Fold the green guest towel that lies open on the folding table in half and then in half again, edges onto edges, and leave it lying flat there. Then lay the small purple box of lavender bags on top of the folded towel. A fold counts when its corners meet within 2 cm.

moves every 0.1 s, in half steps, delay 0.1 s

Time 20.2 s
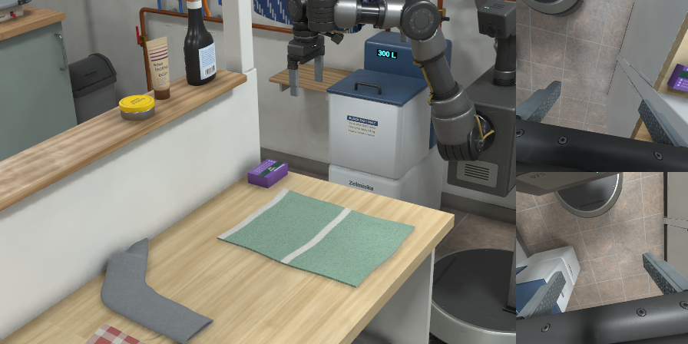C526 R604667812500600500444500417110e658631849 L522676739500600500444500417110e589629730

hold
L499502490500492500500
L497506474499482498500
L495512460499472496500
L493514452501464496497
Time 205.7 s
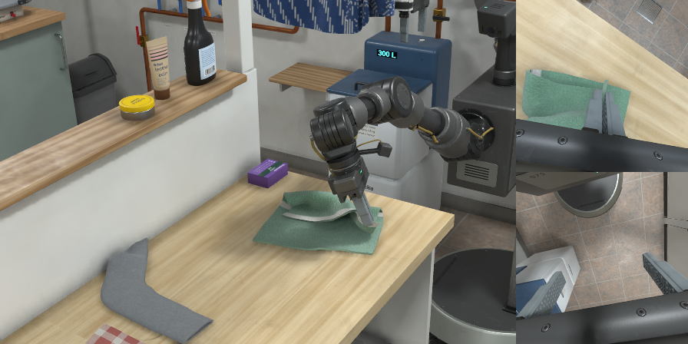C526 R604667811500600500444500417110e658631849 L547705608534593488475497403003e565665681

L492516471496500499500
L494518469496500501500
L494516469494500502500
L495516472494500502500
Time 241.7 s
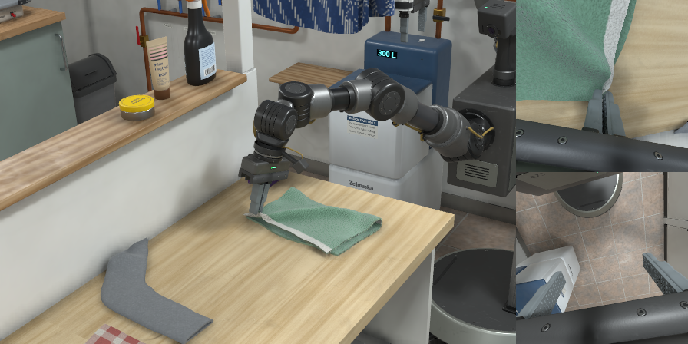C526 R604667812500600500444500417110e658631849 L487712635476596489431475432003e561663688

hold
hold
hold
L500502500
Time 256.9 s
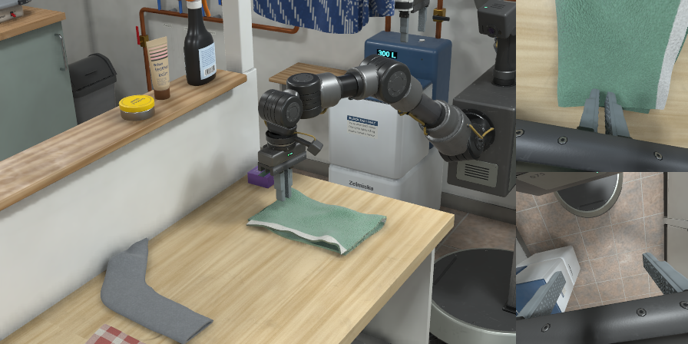C526 R604667812500600500444500417110e658631849 L503709647500600500431500428010e565654694

L507520519499500502500
L508516523
L509510526
L512504528
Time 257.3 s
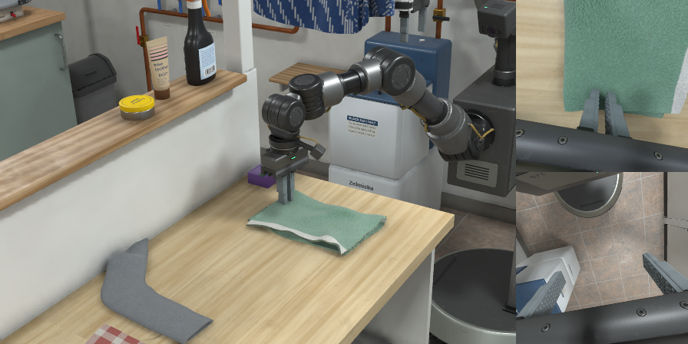C526 R604667812500600500444500417110e658631849 L505712651499600500431499428010e568651695

L512500528
L514500527
L512500528
L512500528
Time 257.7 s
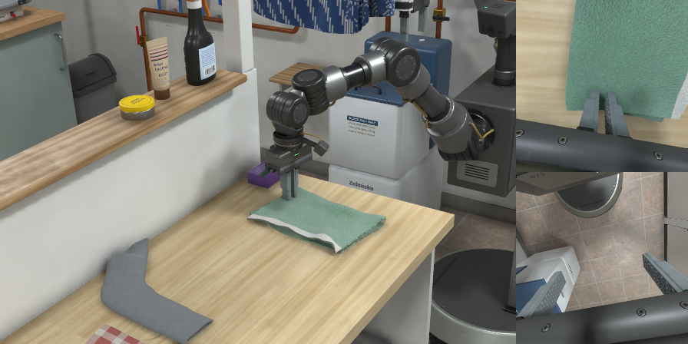C526 R604667812500600500444500417110e658631849 L507713657499600499431499428010e572646699

L510500528
L512500528
L511500524
L506500515
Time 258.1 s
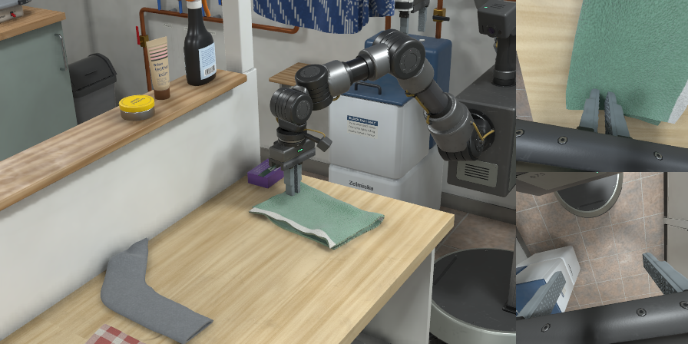C526 R604667812500600500444500417110e658631849 L509713662499600499431499428010e574643701

L502500508
hold
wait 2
L500496500501500498500
L500494500
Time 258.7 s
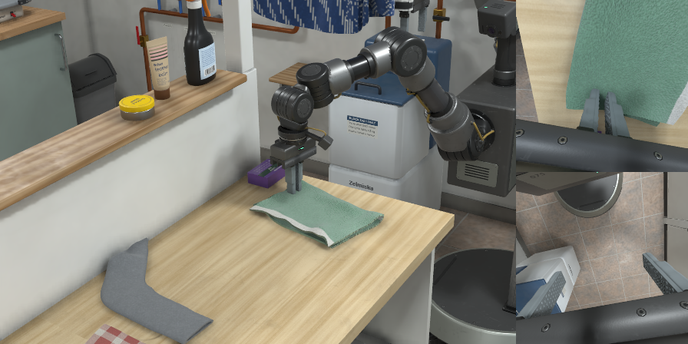C526 R604667812500600500444500417110e658631849 L510713664500600500431499428010e575642702

L503494503
L506496509
L508498512
L508500512
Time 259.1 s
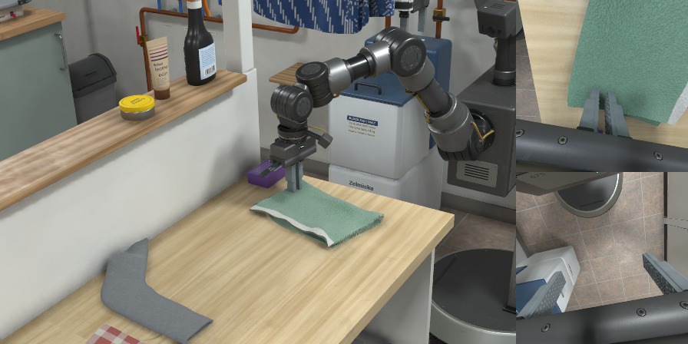C526 R604667812500600500444500417110e658631849 L510712665500600500431500428010e576641703

L507500511
L509500510
L509500512
L507498511
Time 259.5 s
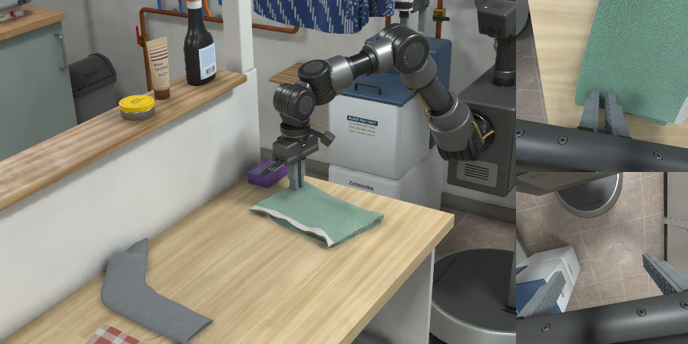C526 R604667812500600500444500417110e658631849 L512712667500600500431500428010e577640704

L504498507
hold
hold
hold
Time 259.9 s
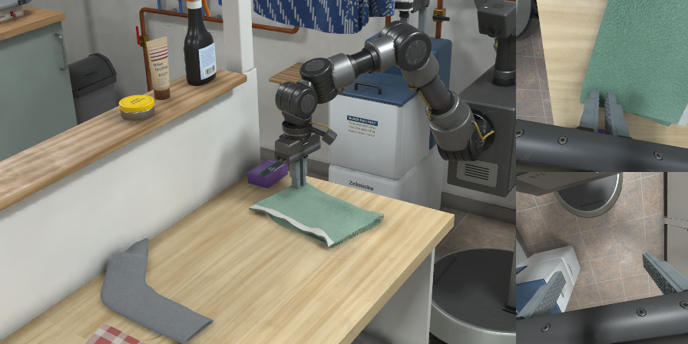C526 R604667812500600500444500417110e658631849 L513712668500600500431500428010e578639704

L494484493500506500516
L484470488502512499535
L468476482503518497500
L456492477503524497540
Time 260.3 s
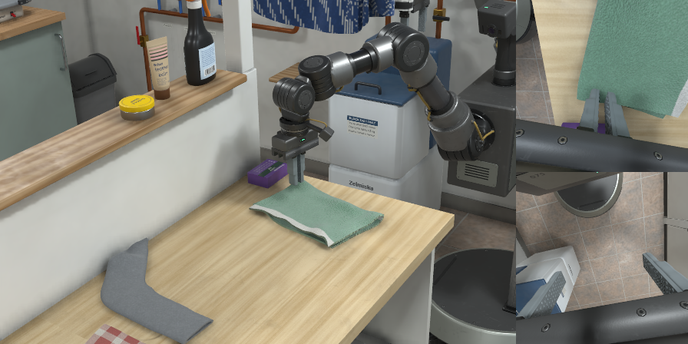C526 R604666812500600500444500417110e658631849 L509707666501600501426502433010e575642704

L449504472503528495540
L447508473505528495540
L452506478505524495540
L464506481503520497540
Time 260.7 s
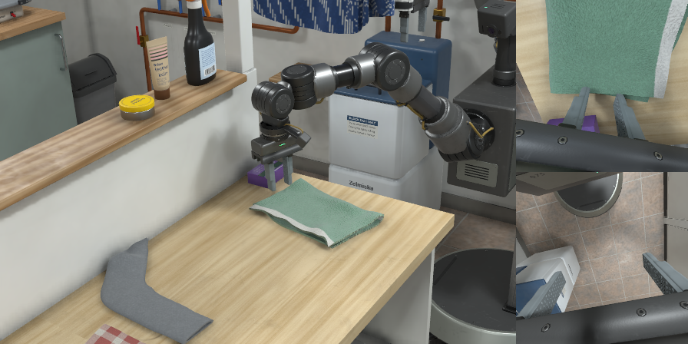C526 R604667812500600500444500417110e658631849 L499709661506600504415507448050e563654699

L480504489
L493500498500504500500
hold
hold
